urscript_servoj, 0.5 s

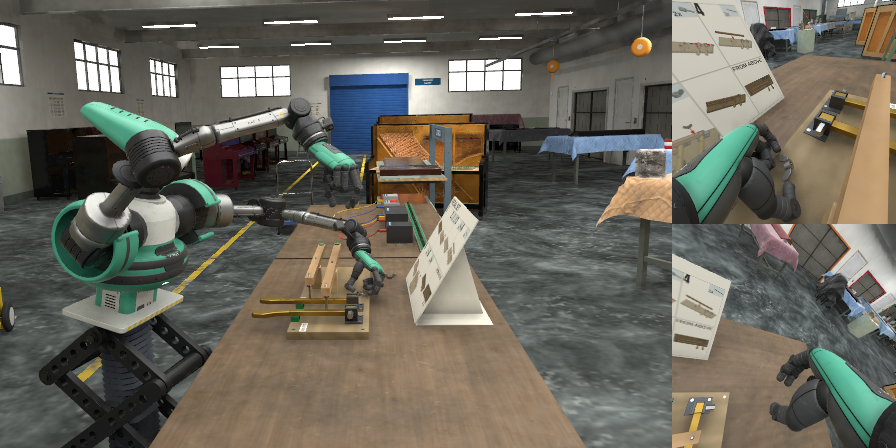R joints 145 13 -112 63 101 -82 58, 627 -63 1180, -1 0 -100, 97 -24 -1, 31, tips 15 24 125, 24 69 125, 7 70 125, -10 40 66, -22 39 60. L joints 85 65 -80 86 119 -48 -5, 583 231 871, -19 -50 -85, -92 38 -2, 29, tips 16 -17 107, 16 -78 107, 6 -44 74, -10 -40 66, -21 -39 59. Torso joints 186. Base. Camera 1030 -1336 1376, -31 93 -18, 95 31 -2
servoj([2.5338, 0.2331, -1.9555, 1.0932, 1.7572, -1.4328, 1.0142]) # right
rq_move(174) # right
set_thumb([0.015, 0.024, 0.125]) # right
set_index([0.024, 0.069, 0.125]) # right
set_middle([0.007, 0.070, 0.125]) # right
set_ring([-0.010, 0.040, 0.066]) # right
set_little([-0.022, 0.039, 0.060]) # right
servoj([1.4824, 1.1259, -1.3956, 1.5086, 2.0744, -0.8399, -0.0929]) # left
rq_move(179) # left
set_thumb([0.016, -0.017, 0.107]) # left
set_index([0.016, -0.078, 0.107]) # left
set_middle([0.006, -0.044, 0.074]) # left
set_ring([-0.010, -0.040, 0.066]) # left
set_little([-0.021, -0.039, 0.059]) # left
set_torso([0.186])
set_base([0.000, 0.000, 0.0000])

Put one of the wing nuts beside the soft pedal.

rq_move(173) # right
set_ring([-0.010, 0.040, 0.065]) # right
set_little([-0.021, 0.039, 0.060]) # right
servoj([1.4713, 1.0910, -1.3748, 1.4490, 2.1117, -0.9043, -0.1890]) # left
set_thumb([0.016, -0.016, 0.106]) # left
set_little([-0.021, -0.039, 0.060]) # left
set_base([0.000, 0.000, -0.0002])
